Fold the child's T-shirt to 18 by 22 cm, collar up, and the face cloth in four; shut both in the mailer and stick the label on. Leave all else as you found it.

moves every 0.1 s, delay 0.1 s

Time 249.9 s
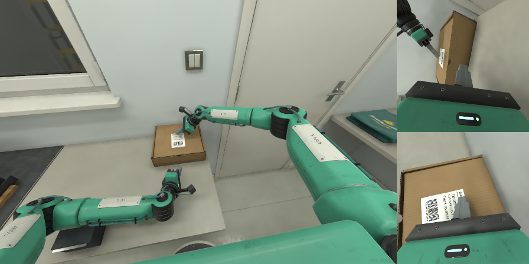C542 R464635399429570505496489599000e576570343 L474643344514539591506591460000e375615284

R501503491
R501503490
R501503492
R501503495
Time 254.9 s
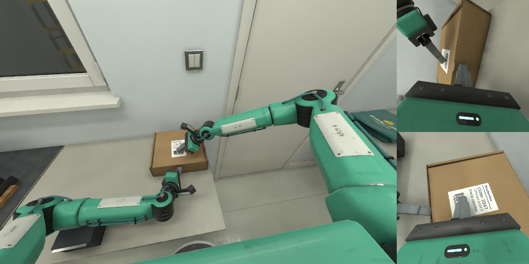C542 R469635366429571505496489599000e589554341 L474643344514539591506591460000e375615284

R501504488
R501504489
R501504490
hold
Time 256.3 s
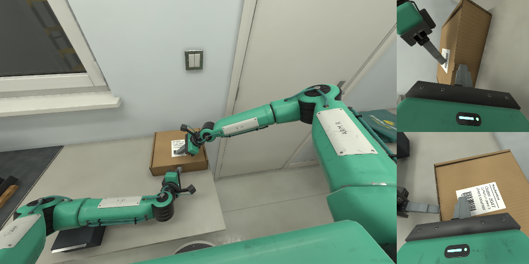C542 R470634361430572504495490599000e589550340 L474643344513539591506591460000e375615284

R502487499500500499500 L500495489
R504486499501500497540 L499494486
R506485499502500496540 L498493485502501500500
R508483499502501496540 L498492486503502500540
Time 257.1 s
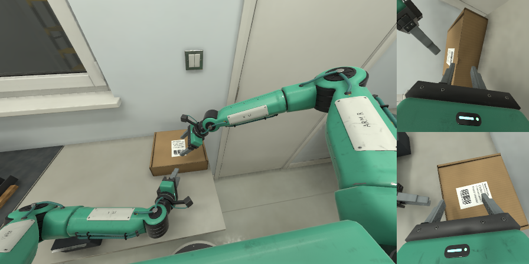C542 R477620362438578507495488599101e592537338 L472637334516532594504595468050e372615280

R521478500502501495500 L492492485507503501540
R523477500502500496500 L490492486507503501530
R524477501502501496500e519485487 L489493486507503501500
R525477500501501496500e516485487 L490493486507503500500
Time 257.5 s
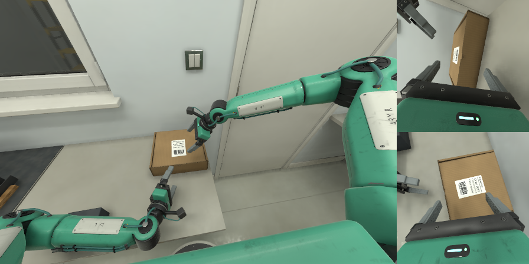C542 R487611363443582509495486599110e600530333 L468634328520522595501597477110e366613274

R525477500501500495500 L489493486507503500500
R525478500501500496500 L488493487506503501500
R524479500501501497500 L488494488506503501500
R524480500501501497500 L490495489505502501500
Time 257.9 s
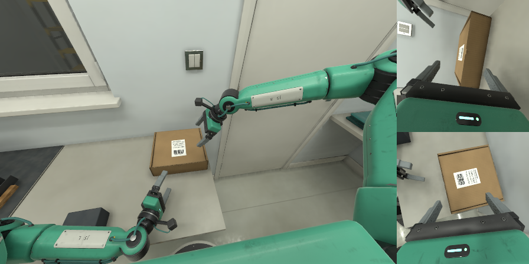C542 R497601363448585511495484599110e608524327 L463631322524513596499599487110e359610268

R521482500501500497500 L491495490505502500500
R518485500501500497500 L492496491504502500500
R510491500 L495497495
L498498498
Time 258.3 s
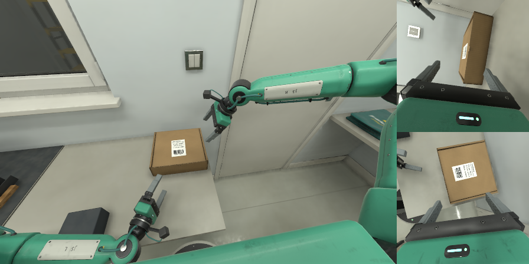C542 R506594363452587513495483598110e615522321 L459630318527507596498600493110e354606262

hold
R500500499
hold
hold
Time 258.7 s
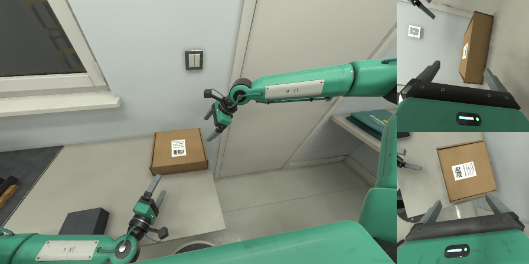C542 R506594363452587513495483598110e615522320 L459629318527507596498600493110e354606261

L500500499
hold
hold
R500499498
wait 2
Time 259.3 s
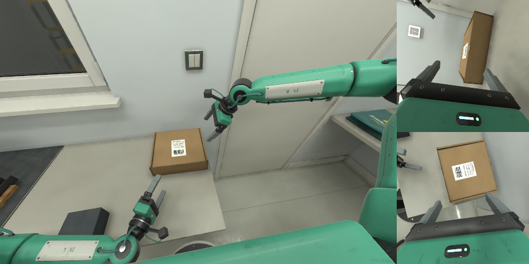C542 R506594363452587513495483598110e615522320 L459630318527507596498600493110e354606261

hold
hold
hold
hold
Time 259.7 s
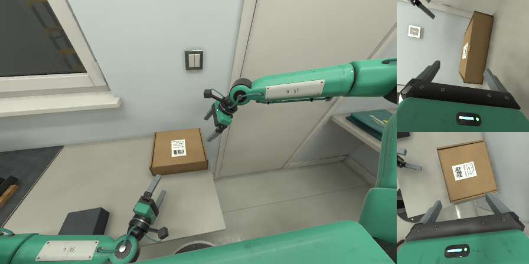C542 R506594363452587513495483598110e616522320 L459630318527507596498600493110e354606261

hold
hold
hold
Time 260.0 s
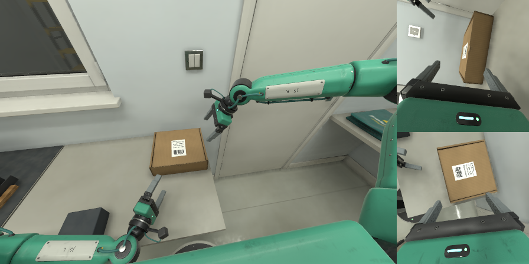C542 R506594363452587513495483598110e616522320 L459630318527507596498600493110e354606261

hold
hold
hold
hold
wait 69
done
